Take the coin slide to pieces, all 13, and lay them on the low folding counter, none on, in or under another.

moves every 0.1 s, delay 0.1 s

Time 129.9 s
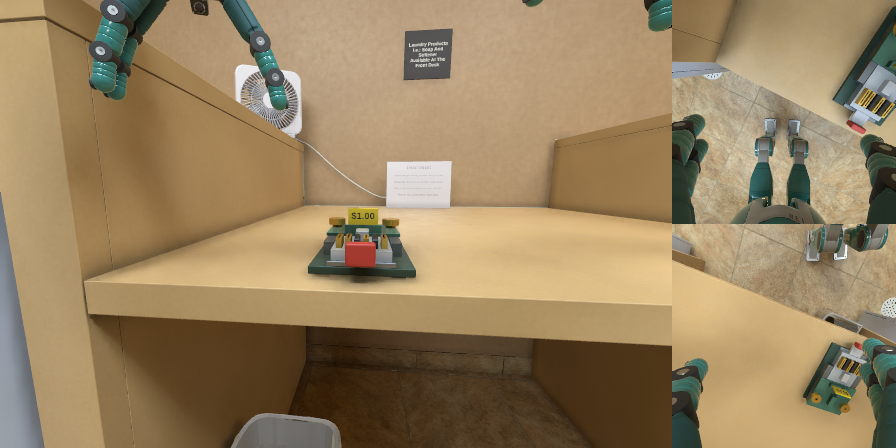C508 R558461313500600500405500469126t500425646i512574647m488574647e615425269 L467477319500600500595500531126t500575645i512426647m488426647e417421264 E482508

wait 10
L500501502500497500500
L499503504500493500500
L499505506500489500500
L499507508500486500500
L499507509500484500500
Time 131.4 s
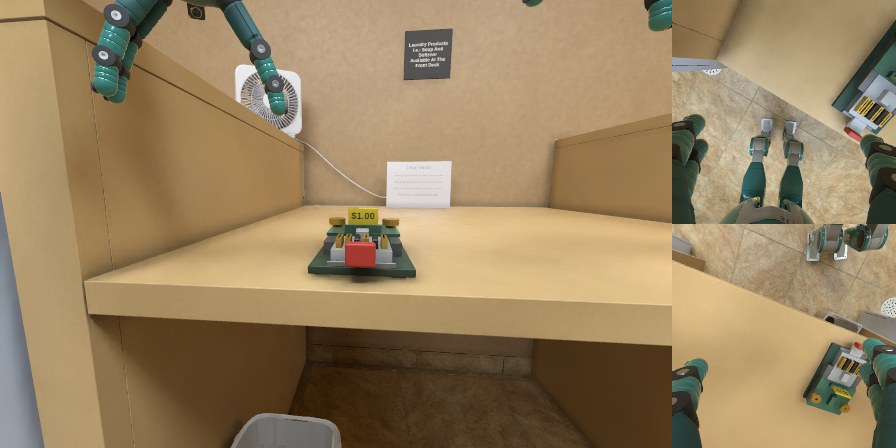C508 R558461313500600500405500469126t500425646i512574647m488574647e615425269 L467478321500600500592500540126t500575645i512426647m488426647e417421265 E482508

L499507509500484500500
L499507508500484500500
L499507508500484500500
L499507509500484500500
L499507509500485500500
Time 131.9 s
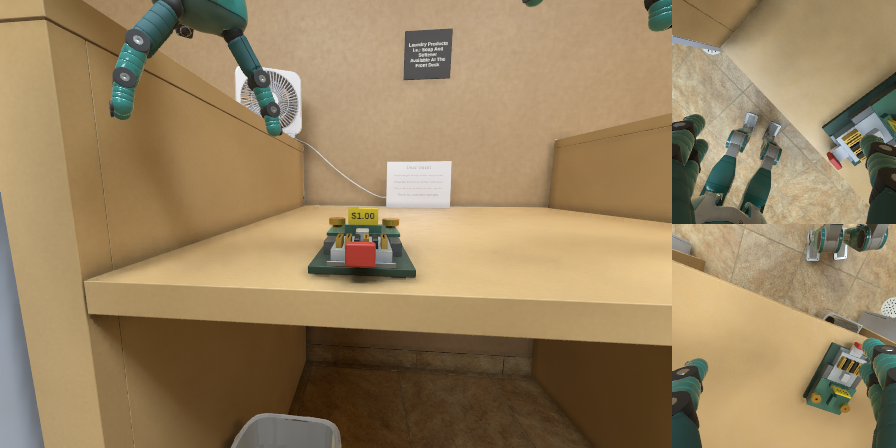C508 R558461313500600500405500469126t500425646i512574647m488574647e615425269 L466482325500600500576500566126t500575645i512426647m488426647e420423267 E482508

L498507508500485500500
L498506508500484500500
L499507508500484500500e507500502
L499507509500484500500
L499506509501484500500
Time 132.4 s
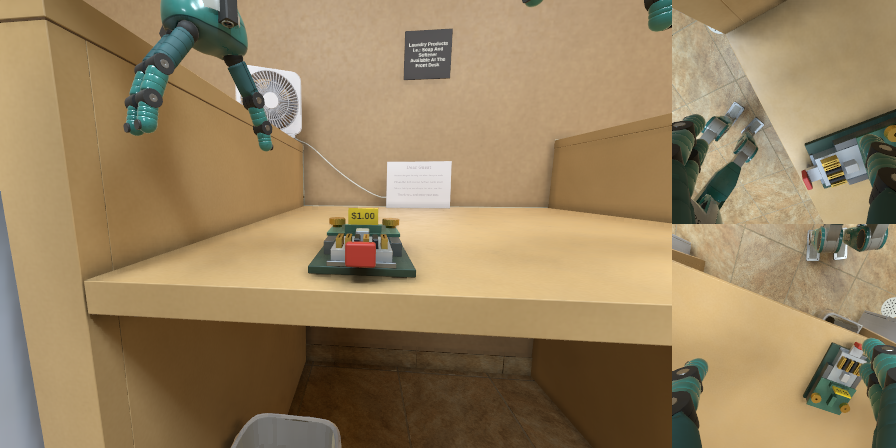C508 R558461313500600500405500469126t500425646i512574647m488574647e615425269 L465486330500600499553500585126t500575645i512426647m488426647e423424269 E482508

L499506509501485500500
L498507508500485500500
L498507508500485500500
L499507507500487500500
L500505506500489500500
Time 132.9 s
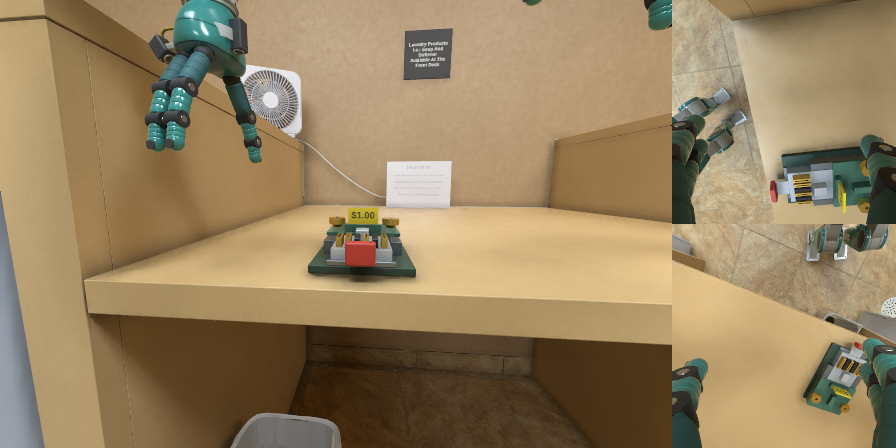C508 R558461313500600500405500469126t500425646i512574647m488574647e615425269 L464489335500600500526500596126t500575645i512426647m488426647e425425271 E482508

L500504505500491500500
L499502504500494500500
hold
L500500500500499500500
hold
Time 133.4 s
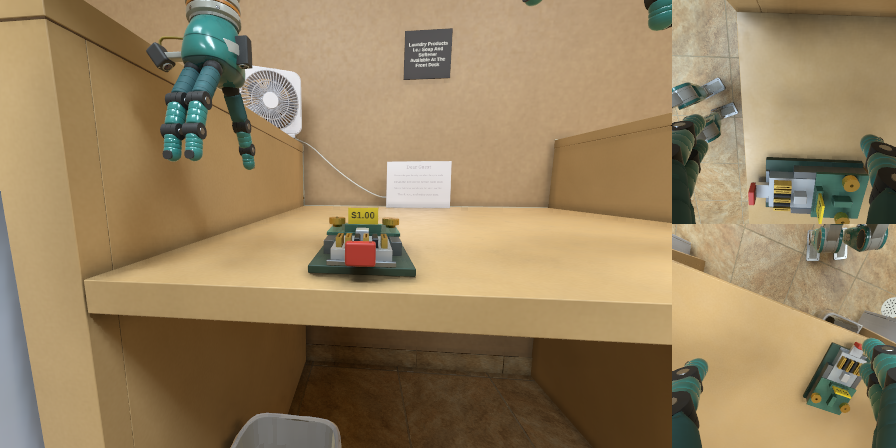C508 R558461313500600500405500469126t500425646i512574647m488574647e615425269 L464491337500600500513500599126t500575645i512426647m488426647e427427272 E482508

hold
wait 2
R502501501500499500500
R504503503501498501500
R506505505501498501500e506506500
R508506506501497502500e507506499
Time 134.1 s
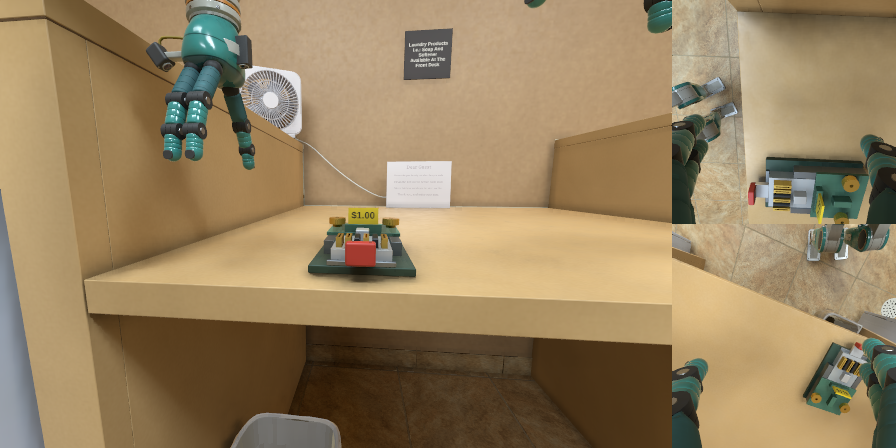C508 R559461313500600501405500467126t500425646i512574647m488574647e616426269 L464491337500600500512500599126t500575645i512426647m488426647e427427272 E482508

R509508507502495502500
R510511509502494502500e509513502
R510513511502493502500e508513501
R509514511502491502500e509516504
R507517512502490502500e509519507
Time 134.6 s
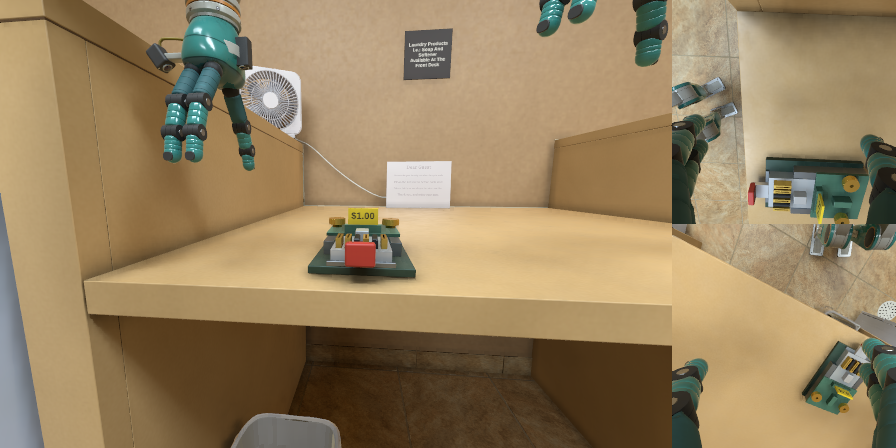C508 R564467318495600503409497459126t500425646i512574647m488574647e620432270 L464491337500600500512500599126t500575645i512426647m488426647e427427272 E482508

R505519513502488502500e508520509
R501521514503486501500
R497523514503484501500e505522515
R493524514503482500500
R488524515504480500500e498522521
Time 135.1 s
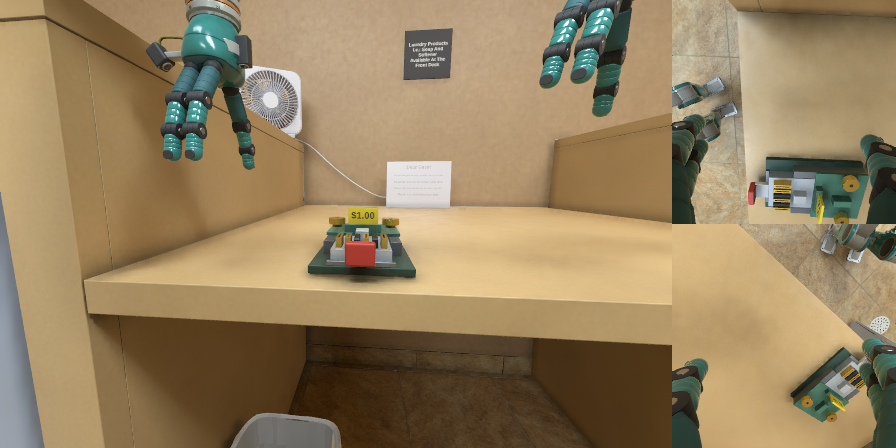C508 R565477325491599506422497438126t500425646i512574647m488574647e624443275 L464491337500600500512500599126t500575645i512426647m488426647e427427272 E482508

R483525514504478499500e495519521
R477522513505476498500e491516524
R472521512505475497500e487515527
R469519511506473496500e484511527
R466517510507472495500e480507527
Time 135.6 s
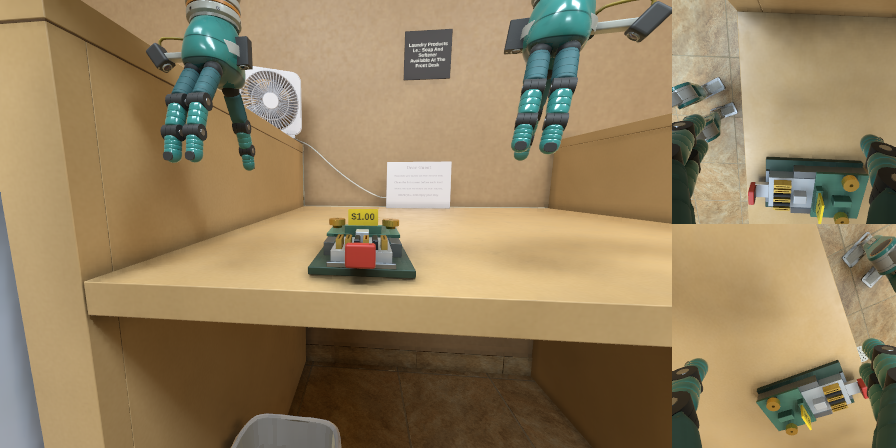C508 R555490332491599509455504411126t500425646i512574647m488574647e621454288 L464491337500600500512500599126t500575645i512426647m488426647e427427272 E482508

R464514508508471494500e478503526
R463512505509471492500e475499525
R462508504510470491500e472493524
R464506503510470490500e471491522
R466503502511472489500e471486518
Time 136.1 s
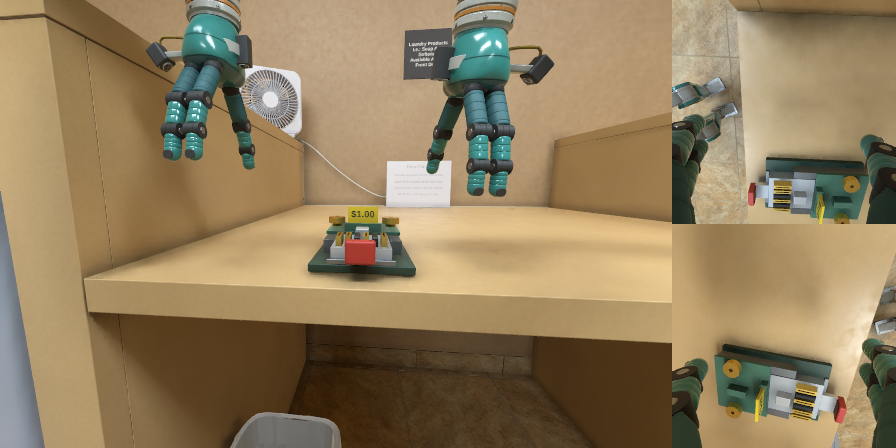C508 R535497337496598520510521403126t500425646i512574647m488574647e608454303 L464491337500600499512501599126t500575645i512426647m488426647e427427273 E482508

R468503500511473488500e471485516
R470499500511473487500e471482513
R474496501511475487500e472478509
R478497500511477487500e474479506
R480494500511479487500e476478503
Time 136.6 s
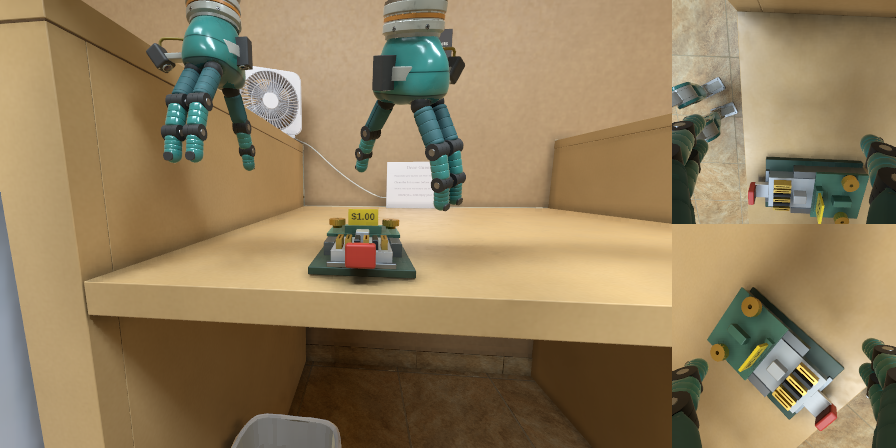C508 R519498338504592540561529427126t500425646i512574647m488574647e592446311 L464492337500600499512500599126t500575645i512426647m488426647e427427272 E482508

R483495500510481487500e477479501
R486494501509483488500e480481499
R489493501509485489500e483481498
R491494501508487490500e485484497
R493494501507490491500e487486497
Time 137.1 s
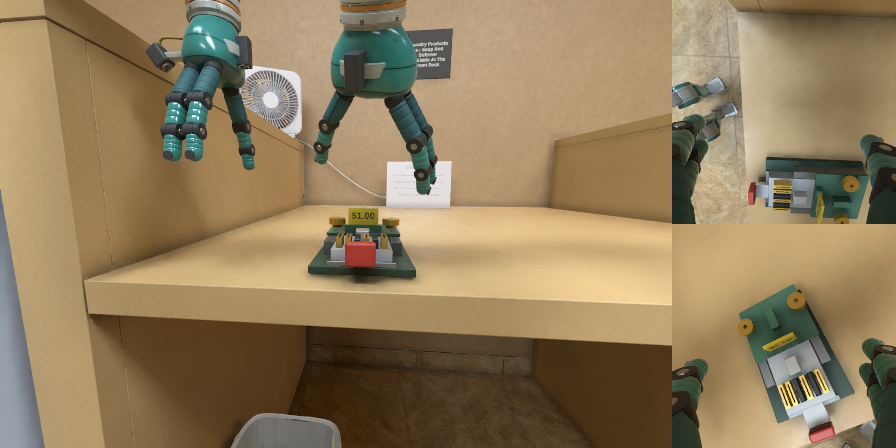C508 R510494339507581558588522458126t500425646i512574647m488574647e580435311 L464491337500600500512500599126t500575645i512426647m488426647e427427272 E482508

R495496501505492492500
R496495501504494495500e492490497
R498498500503496497500
hold
R500501500500500499500
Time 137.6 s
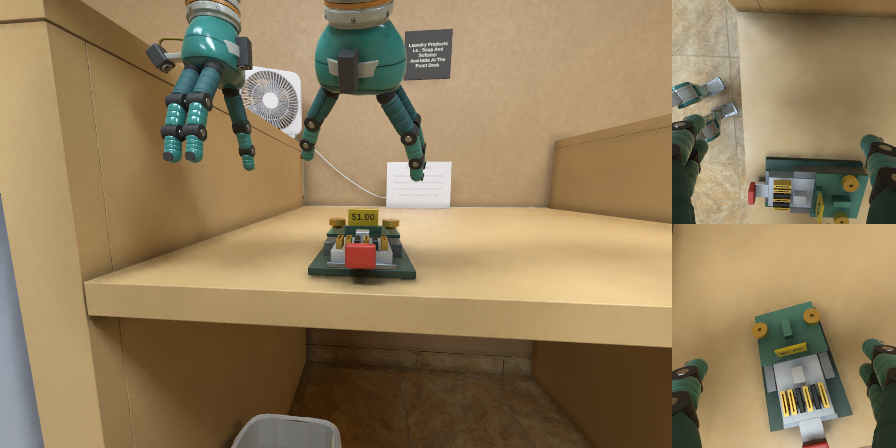C508 R508492339508574566595514473126t500425646i512574647m488574647e575430310 L464491337500600500512500599126t500575645i512426647m488426647e427427272 E482508

hold
hold
R500503502t500502500i500498500m500498500
R501506503t500504502i500497501m500497501
R501510505t500518505i500486504m500486504
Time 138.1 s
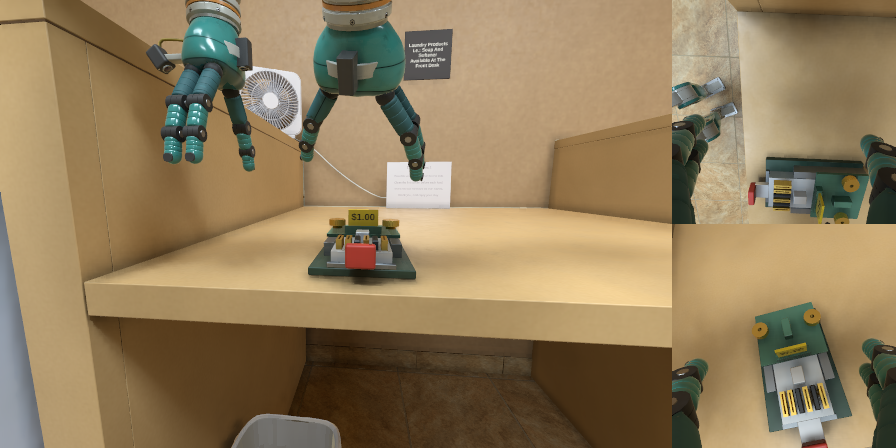C508 R508492340508574566595513473126t500426646i512573647m488573647e574430310 L464492337500600500512500599126t500575645i512426647m488426647e427427272 E482508

R502512507t500506500i500494500m500494500
R502513508t500506498i500492499m500492499
R502513509t500502496i500495497m500495497
R502514508t500505498i500492498m500492498
R502514508t500507499i500490499m500490499
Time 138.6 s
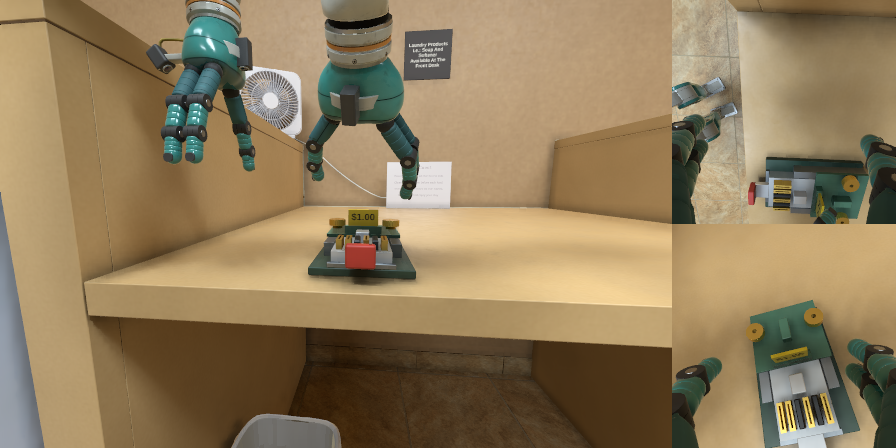C508 R508499343508574566595513473106t500438646i512561647m488561647e575434312 L464492337500600500512500599126t500575645i512426647m488426647e427427272 E482508

R502512507t500508500i500488500m500488500
R501510505t500508500i500487500m500487500e500502501
R501507504t500507500i500487500m500487500
R501504503t500507500i500490500m500490500
Rt500507500i500495500m500495500
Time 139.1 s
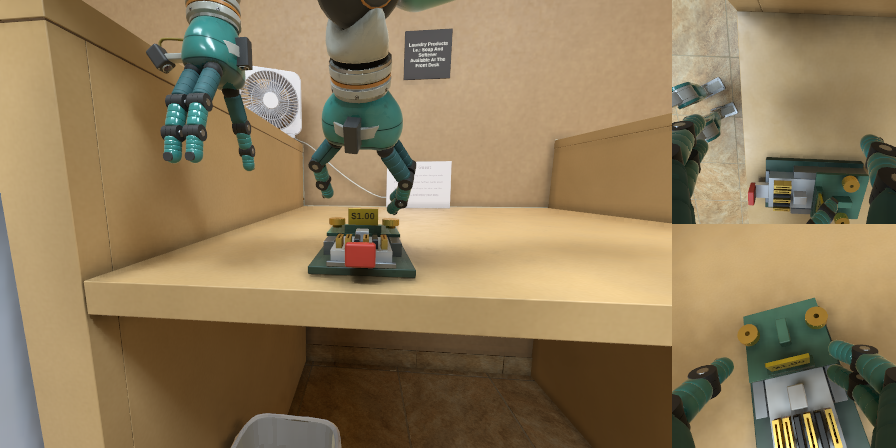C508 R509504347508574566595513473077t500449646i512543646m488543646e575436313 L464491337500600500512500599126t500575645i512426647m488426647e427427272 E482508

Rt500508500i500497500m500497500
Rt500509500
Ri500492499m500492499
Rt500503500i500498500m500498500
R500502500t500504500i500497500m500497500
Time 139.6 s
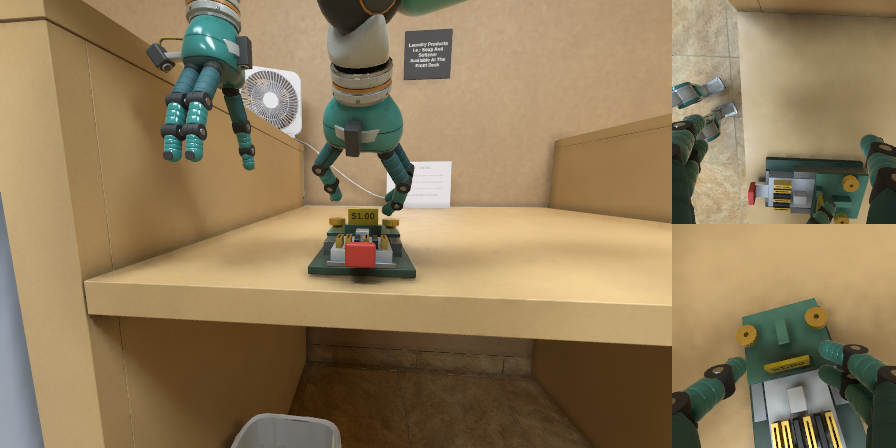C508 R510505347508574566595513473058t500460646i512536646m488536646e575436313 L464491337500600500512500599126t500575645i512426647m488426647e427427272 E482508

R500504500t500502500i500500501m500500501
R500507500t500503500i500498500m500498500
R500509500t500501500i500499500m500499500
R501509500t500504500i500497500m500497500
R501508500t500501500i500499500m500499500
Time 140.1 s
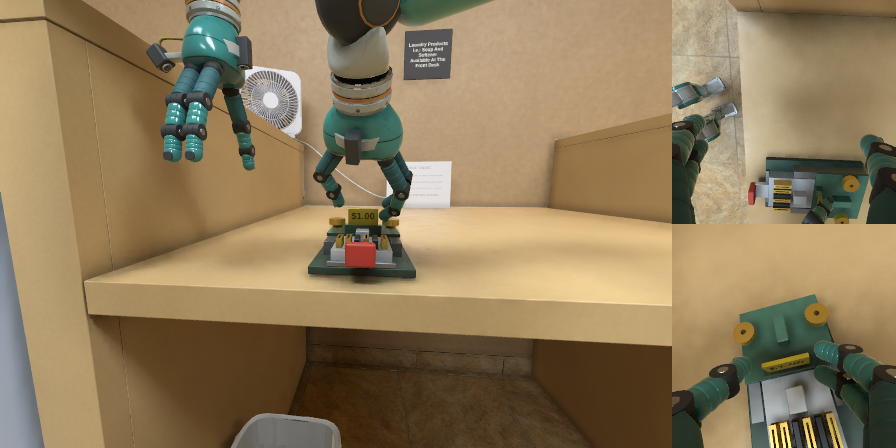C508 R510507347508574566595514473052t500464646i512533646m488533646e574438314 L464491337500600500512500599126t500575645i512426647m488426647e427427272 E482508

R500506500t500504500i500497500m500497500
R500504500t500501500i500501500m500501500
R500503500i500501500m500501500
hold
hold
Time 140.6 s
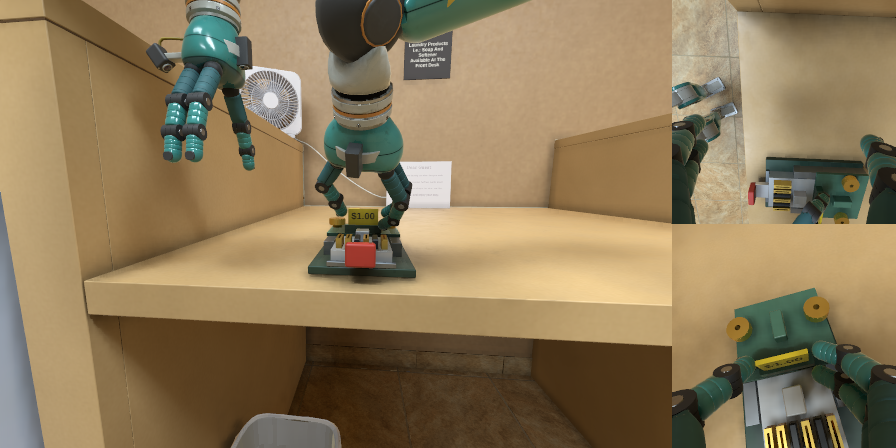C508 R510510347508574566595514473048t500467646i512532646m488532646e574439315 L464491337500600500512500599126t500575645i512426647m488426647e427427272 E482508

hold
Rt500506500i500494500m500494500
Rt500502500i500499500m500499500
Rt500505499i500497500m500497500
Rt500508498i500495499m500495499
Rt500510497i500492498m500492498
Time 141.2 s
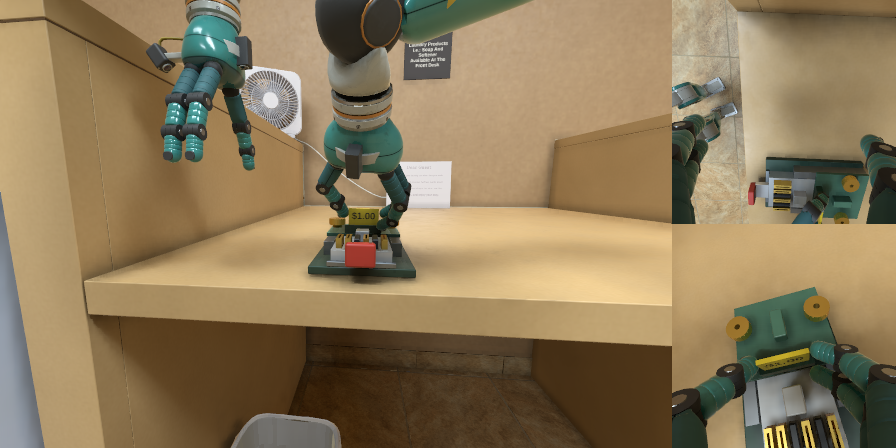C508 R510510347508574566595514473042t500470645i512529646m488529646e574439315 L464491337500600500512500599126t500575645i512426647m488426647e427427272 E482508

Rm500494499
Rt500509498i500492498m500495499
R501500500i500491499
hold
hold
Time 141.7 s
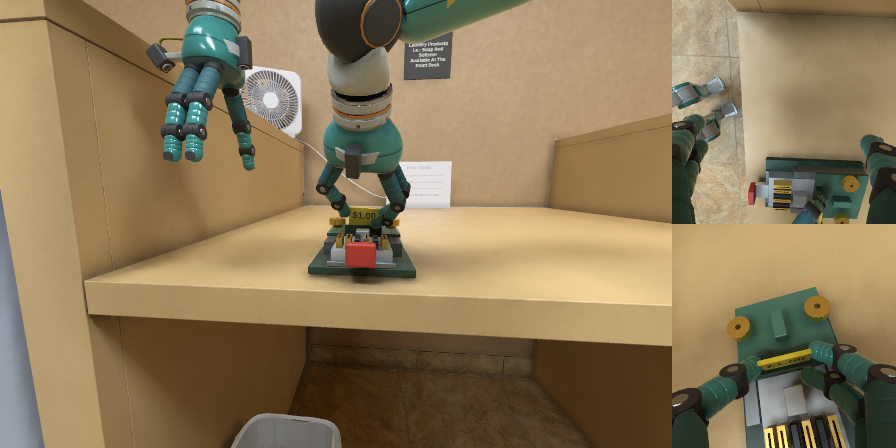C508 R510510347508574566595514473034t500473645i512528646m488521645e574439315 L464491337500600500512500599126t500575645i512426647m488426647e427427272 E482508

Ri500491498
hold
R500499500
R500497500
R499494500
R499493500
R499493500
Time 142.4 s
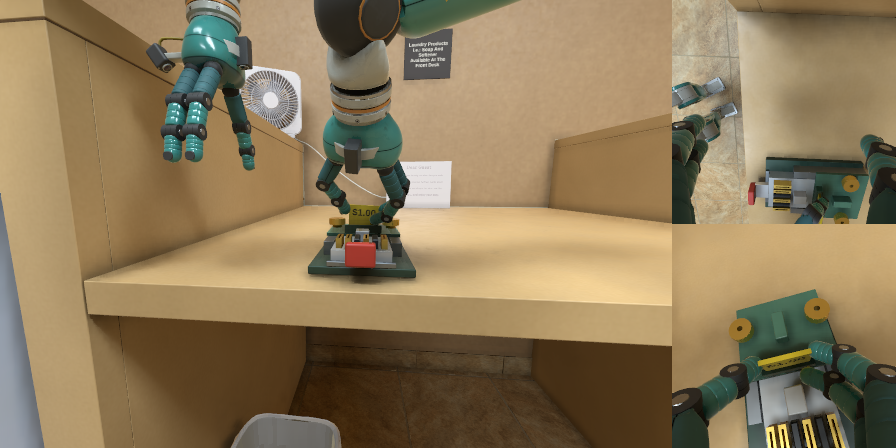C508 R509509347509574566595513473034t500473645i512529647m488521645e574439315 L464491337500600500512500599126t500575645i512426647m488426647e427427272 E482508

R499493500t500509498i500489498m500498500
R500493500
R500493500
R500493500
R500493500
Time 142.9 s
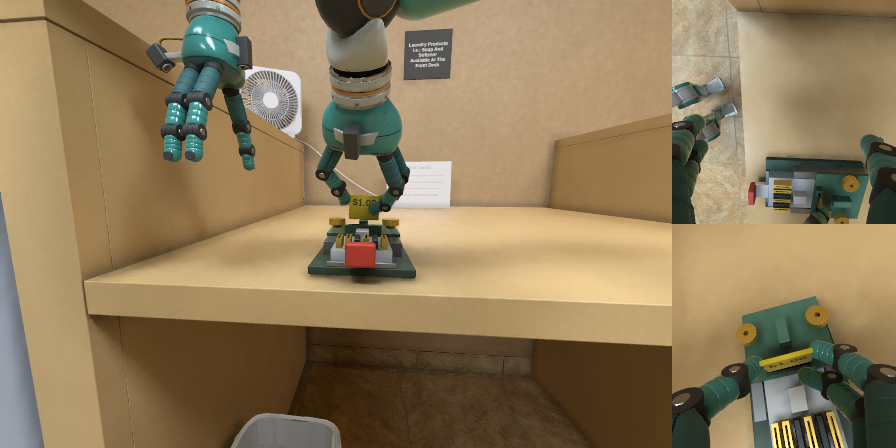C508 R509505347508574566595514473032t500474645i512530647m488519645e575437314 L464491337500600500512500599126t500575645i512426647m488426647e427427272 E482508

R500494500
R500495500
hold
R500498500
hold
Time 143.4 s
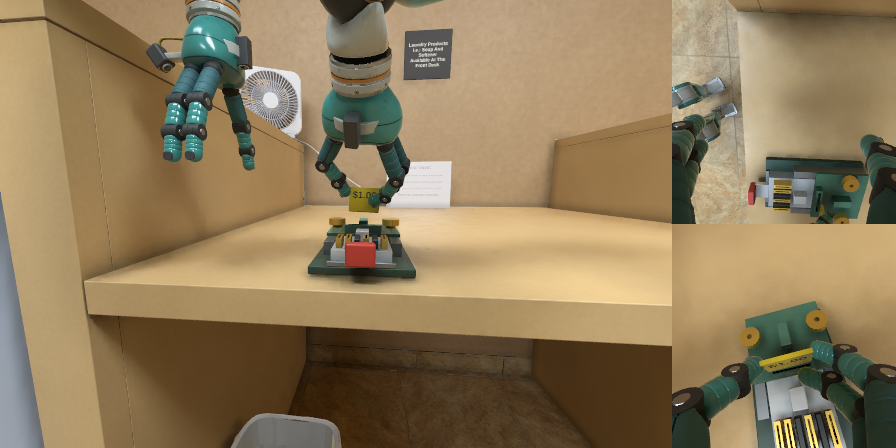C508 R509503347508574566595513473032t500474645i512530647m488519645e575436313 L464491337500600500512500599126t500575645i512426647m488426647e427427272 E482508

hold
hold
R504500501498502502500
R509500502496505504500
R515500503494508506500e518499494
R520500504492509508500
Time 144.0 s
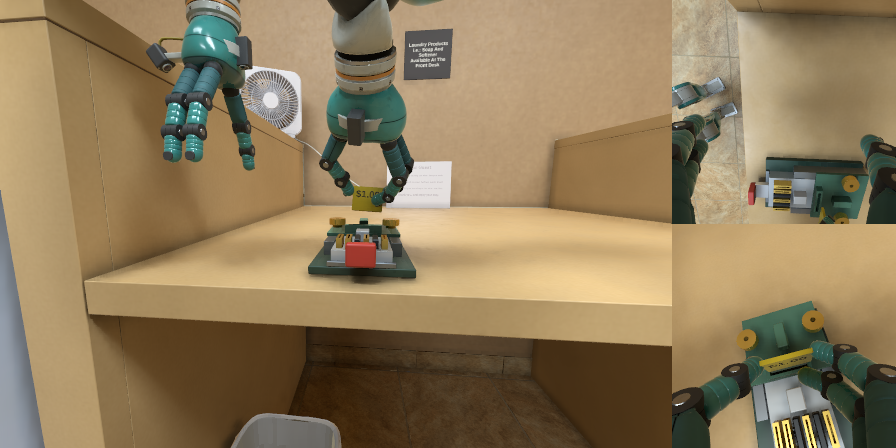C508 R511502347509576564594515469032t500474645i512530647m488519645e578436313 L464491337500600500512500599126t500575645i512426647m488426647e427427272 E482508

R521500504491510509500
R521501504491511509500
R521501504491511509500
R521500504491511509500
R521500504491511509500
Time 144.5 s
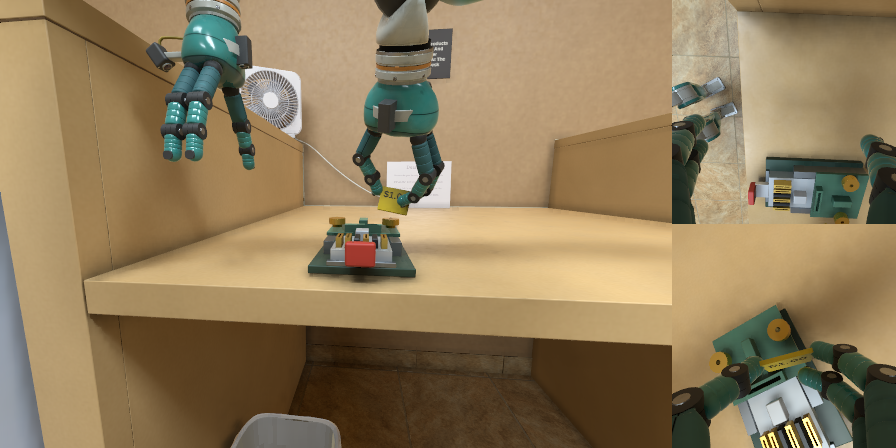C508 R522503349506587549583523449032t500474645i512530647m488519645e591438308 L464491337500600500512500599126t500575645i512426647m488426647e427427272 E482508

R521501504491511509500t500507499i500487497
R521501504491510509500
R521500503491510508500
R521500504491511508500t500509498i500487497m500499500
R521500504491511509500
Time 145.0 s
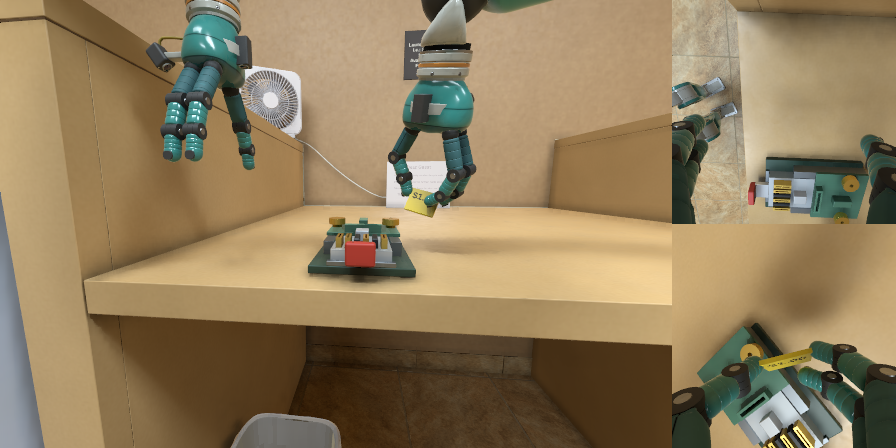C508 R533503351499594533566525430033t500474645i512529647m488519645e602441302 L464491337500600500512500599126t500575645i512426647m488426647e427427272 E482508

R522500504491511509500
R522501504491511509500
R522501504491511509500
R522502504491510509500
R522505505491510509500
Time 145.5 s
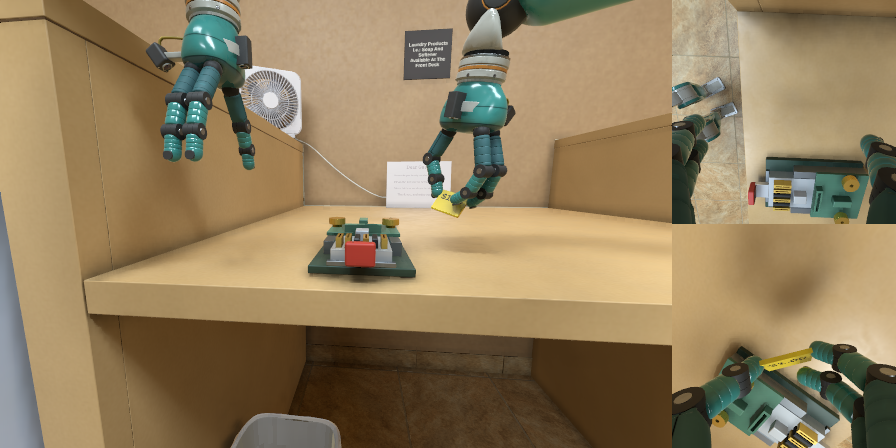C508 R545503352488598518546522414032t500474645i512529647m488518645e611445296 L464491337500600500512500599126t500575645i512426647m488426647e427427272 E482508

R522507505491511509500
R523509506491511508500e507502493
R523510507491511508500
R522510507491511509500
R523512507491511509500
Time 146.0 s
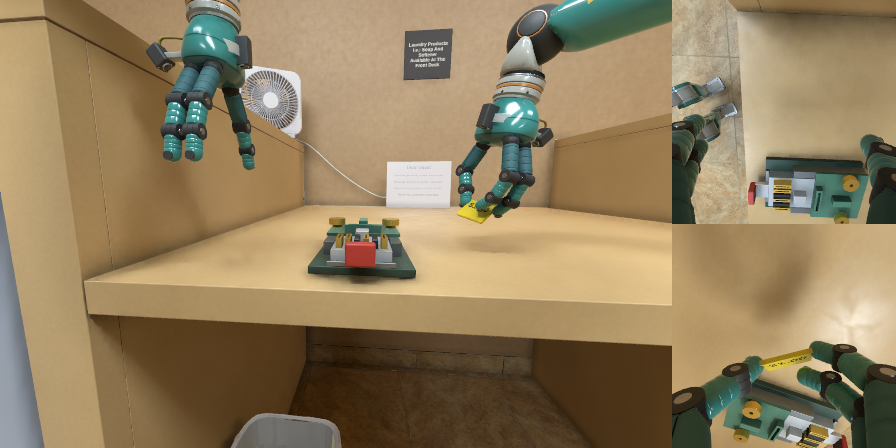C508 R556507355474597505525512404032t500474645i512529647m488518645e616447292 L464491337500600500512500599126t500575645i512426647m488426647e427427272 E482508

R524511507491510509500
R524511507491510509500
R523511506491511509500
R521511506492511508500
R517512504494508506500
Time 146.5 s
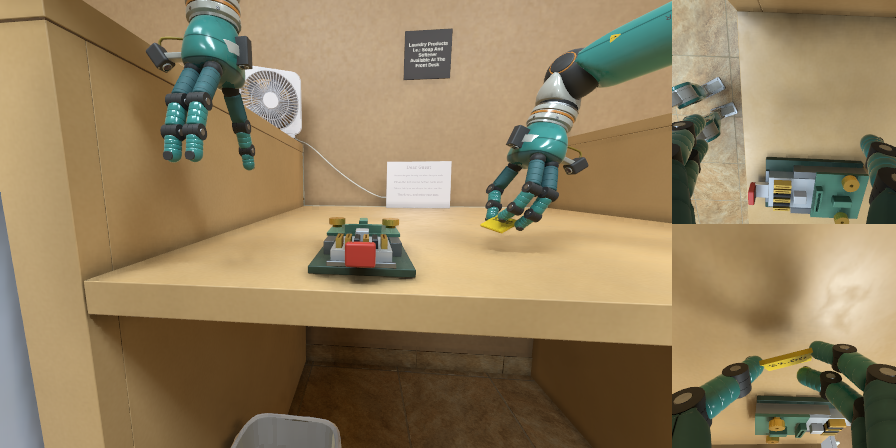C508 R569513359458591496504497400032t500474645i512529647m488518645e617450291 L464491337500600500512500599126t500575645i512426647m488426647e427427272 E482508

R510514503496504504500
R505513502498502501500
R502511501
R500506500
hold
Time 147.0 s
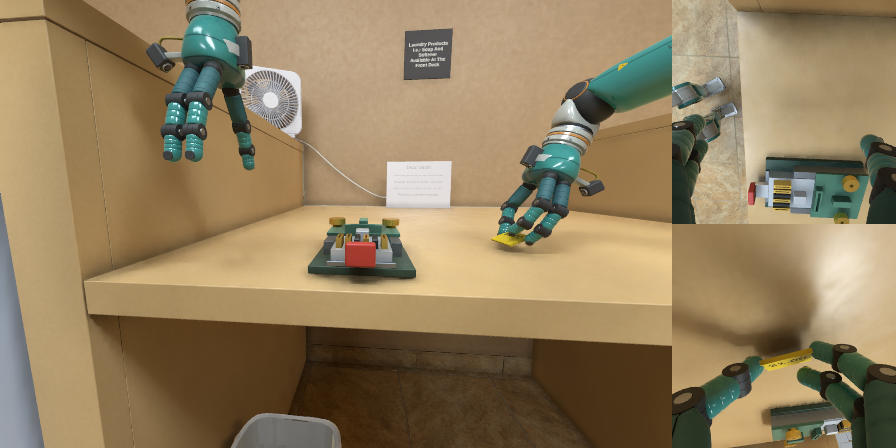C508 R574520360452588493496490401032t500474645i512529647m488518645e617453292 L464491337500600500512500599126t500575645i512426647m488426647e427427272 E482508

hold
R500500500
hold
R500501500
R500503500
R500504500
R500504500t500506498i500490497
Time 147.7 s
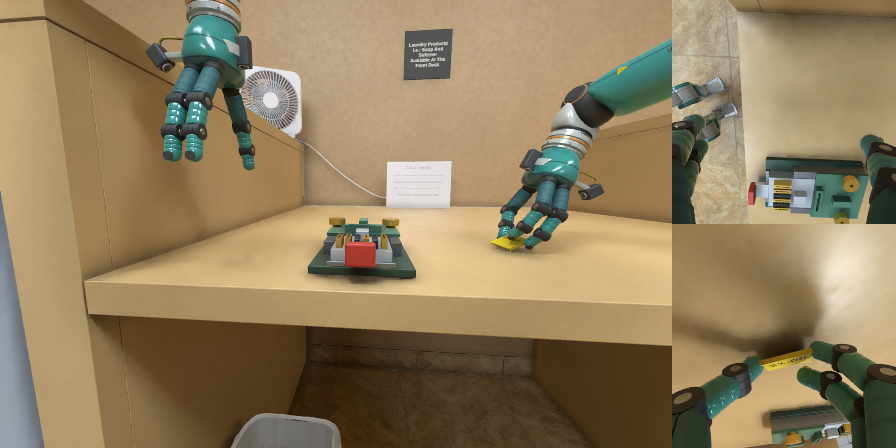C508 R574521360452588494496491401032t500474645i512529647m488518645e617453293 L464491337500600500512500599126t500575645i512426647m488426647e427427272 E482508

R500502500500500501500t500502499i500496499
Rt500499500i500501500m500501500
R500500500t500498500i500502500m500503500
Rt500497500i500503500m500504500
hold
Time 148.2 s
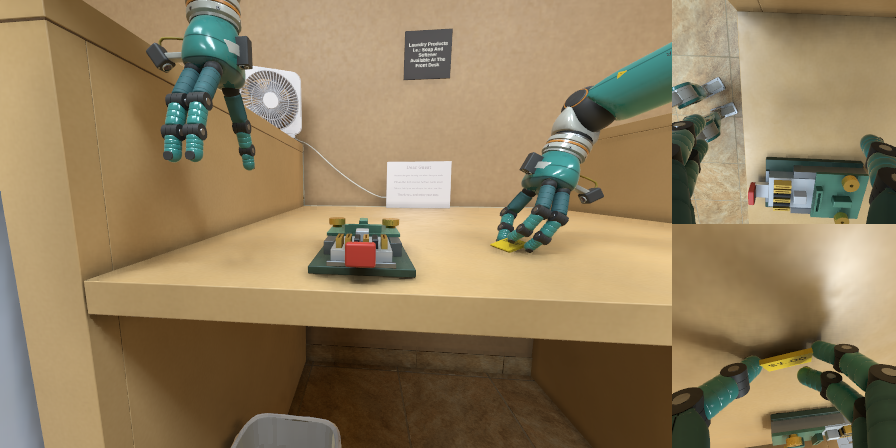C508 R574522360452587494496491401035t500473646i512531647m488519645e617453293 L464491337500600500512500599126t500575645i512426647m488426647e427427272 E482508

Rt500496500i500503500m500506501
Ri500500499m500507501
Ri500498500m500507501
Rm500505501
Rt500498500i500501500m500505501
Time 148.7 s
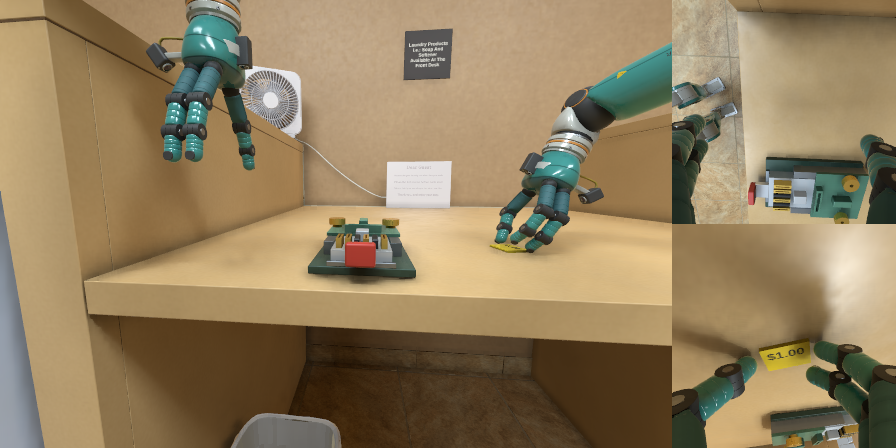C508 R574522360452587494496490401044t500468645i512533646m488527646e617453293 L464491337500600500512500599126t500575645i512426647m488426647e427427272 E482508

Ri500501500m500504501
hold
hold
Rt500498500i500502500m500502500
Rm500502500
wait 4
R500495500t500499500m500501500
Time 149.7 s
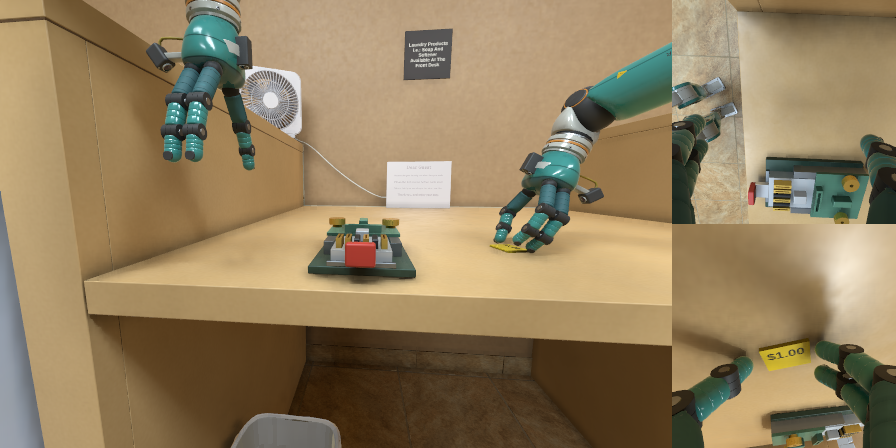C508 R574522360452587494496490401052t500465645i512534647m488534647e617453293 L464491337500600500512500599126t500575645i512426647m488426647e427427272 E482508

R500489500t500498500i500502500m500502500
R498483499500500499500
R496481498t500496500i500504500m500504500
R491483495501499496500t500496500i500504500m500505500
R485486492502498492500t500496500i500504500
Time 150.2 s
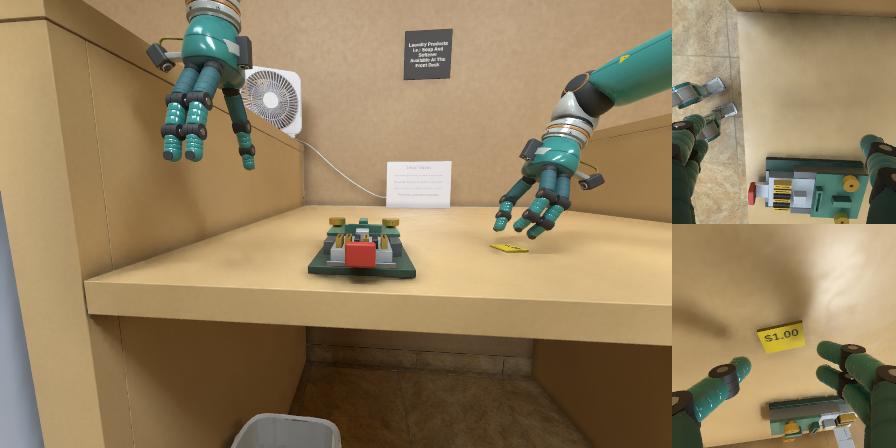C508 R573516360453588494496491401056t500463645i512536647m488536647e618452291 L464491337500600500512500599126t500575645i512426647m488426647e427427272 E482508

R481488489502498490500t500495500i500505500m500505500
R480489488502498491500
R480490488503498491500t500494500i500506500m500506500
R481491488503498491500t500496500i500504500m500504500
R480491488502498491500t500493500i500507500m500507500e494491504
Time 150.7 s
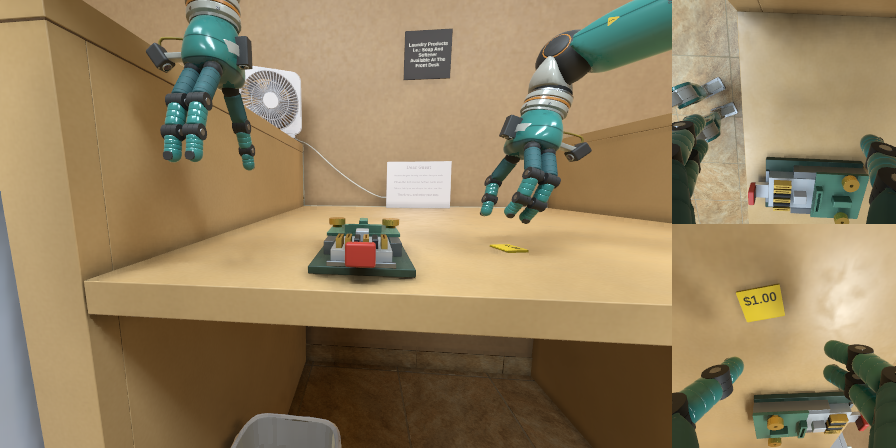C508 R564509354468595496498496400069t500456645i512543647m488543647e618449290 L464491337500600500512500599126t500575645i512426647m488426647e427427272 E482508

R480491489502498491500t500496500i500504500m500504500
R482491490502499492500t500494500i500506500m500506500
R486494492501499493500t500497500
R489494494501499495500t500496500i500504500m500504500
R492496496501499497500
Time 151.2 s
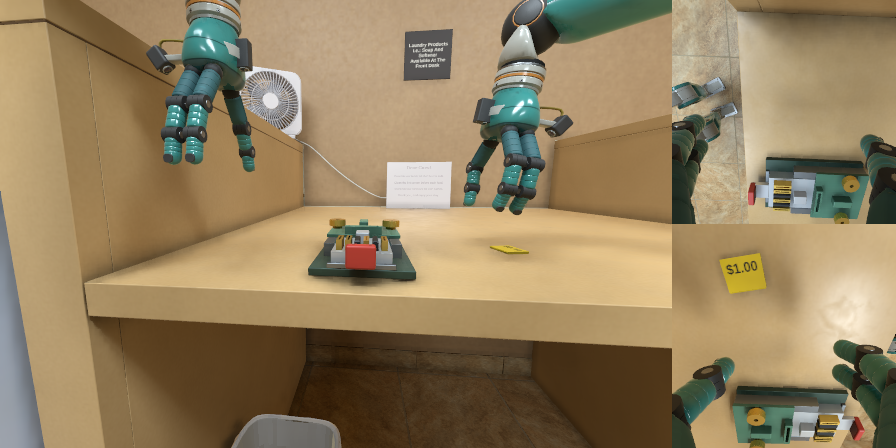C509 R555504350483599499501500400085t500448645i512550647m488550647e614444294 L464490338500600500512500599126t500575645i512426647m488426647e427426273 E482508

R496498497500499498500
hold
hold
hold
Rt500499500i500502500m500502500
Rt500493501i500507501m500507501
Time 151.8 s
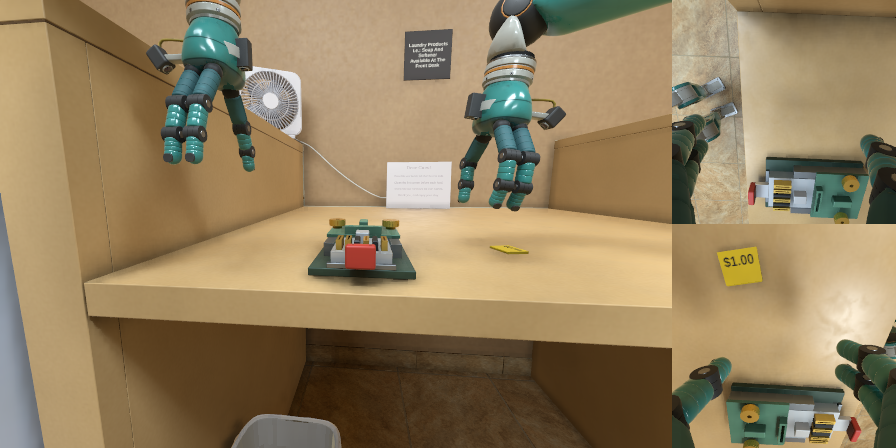C509 R552503349486599500502500400089t500446646i512552647m488552647e613444295 L464490338500600500512500599126t500575645i512426647m488426647e427426273 E482508

Rt500489502i500514501m500514501
Rt500486501i500518500m500517500
Rt500488500i500514499m500514499
Rt500490498
hold
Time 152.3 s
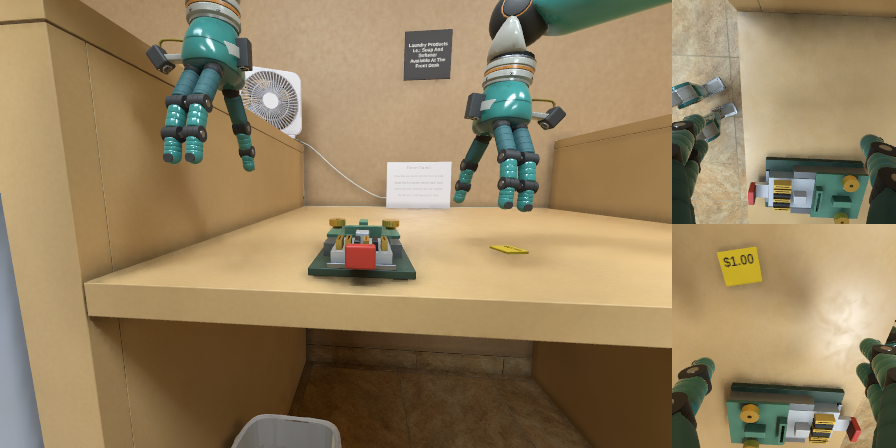C509 R552503349486599500502500400126t500429647i512573647m488573647e613444295 L464490338500600500512500599126t500575645i512426647m488426647e427425273 E482508

Rt500497499
hold
R497500499t500503501i500498501m500498501
R493500497500500499500t500507502i500495501m500495501
R488500494500499498500t500505500i500495500m500495500
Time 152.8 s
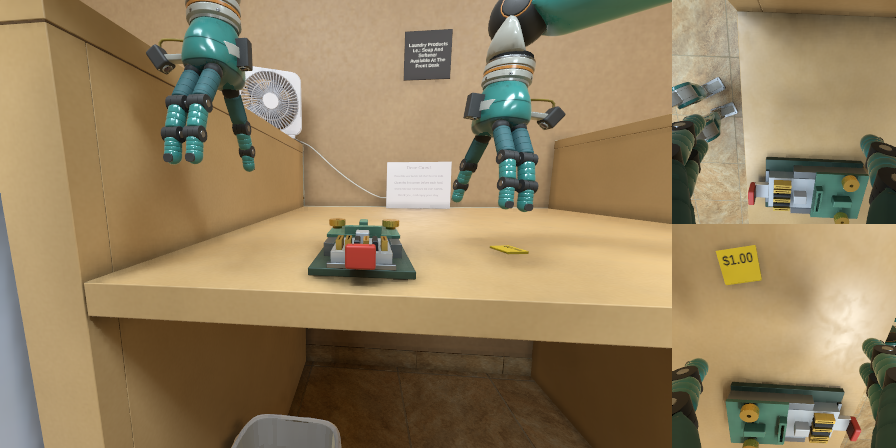C509 R552503348486599500502500400126t500426646i512573647m488573647e613444295 L464490338500600500512500599126t500575645i512426647m488426647e427425273 E482508

R482499492500498498500t500503499
R479500490500497498500t500509499i500491499m500491499
R478500489500498497500t500510499i500490499m500490499
R478500489500498497500t500509499i500490499m500490499e487493508
R478500489500498498500t500506500i500489500m500489500
